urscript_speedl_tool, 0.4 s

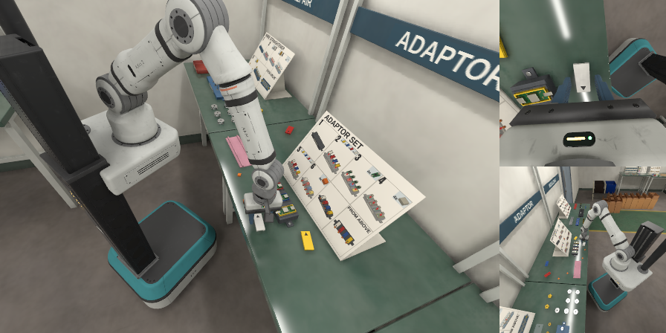R 80 653 412, 0 100 0, -98 0 -18, 46. Base. Camera 1480, 5 70 71, 100 -7 0

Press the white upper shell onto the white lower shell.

speedl(in_tool([0.000, -0.001, 0.013, 0.00, 0.00, 0.00]), a=5)
rq_move(149)
set_base([0.000, 0.000, 0.000])
